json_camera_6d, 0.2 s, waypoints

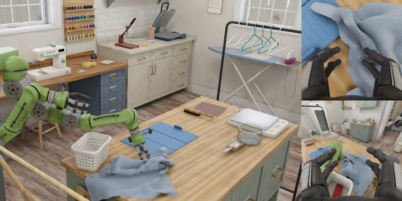R -307 21 1672, 95 23 20, 11 36 -93, 74, tips 18 -45 147, 18 45 146, -18 45 146, -18 -45 146. L -37 300 1947, 31 86 40, 18 36 -92, 56, tips 18 36 146, 18 -36 146, -18 -36 146, -18 36 146. Camera 1924, 5 -93 -36
{"right": {"position": [-0.307, 0.021, 1.672], "rotation": [0.283, -0.906, -0.316, 0.113, 0.358, -0.927], "gripper": 0.074, "thumb": [0.018, -0.045, 0.147], "index": [0.018, 0.045, 0.146], "middle": [-0.018, 0.045, 0.146], "ring": [-0.018, -0.045, 0.146]}, "left": {"position": [-0.037, 0.300, 1.947], "rotation": [0.935, -0.351, 0.043, 0.177, 0.361, -0.916], "gripper": 0.056, "thumb": [0.018, 0.036, 0.146], "index": [0.018, -0.036, 0.146], "middle": [-0.018, -0.036, 0.146], "ring": [-0.018, 0.036, 0.146]}}

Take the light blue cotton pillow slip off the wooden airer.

{"right": {"position": [-0.307, 0.022, 1.672], "rotation": [0.283, -0.905, -0.316, 0.113, 0.359, -0.927], "gripper": 0.075, "thumb": [0.018, -0.045, 0.147], "index": [0.018, 0.045, 0.146], "middle": [-0.018, 0.046, 0.146], "ring": [-0.018, -0.045, 0.146]}, "left": {"position": [-0.035, 0.311, 1.952], "rotation": [0.935, -0.351, 0.045, 0.181, 0.364, -0.914], "gripper": 0.057, "thumb": [0.018, 0.037, 0.146], "index": [0.018, -0.037, 0.146], "middle": [-0.018, -0.037, 0.146], "ring": [-0.018, 0.037, 0.146]}}
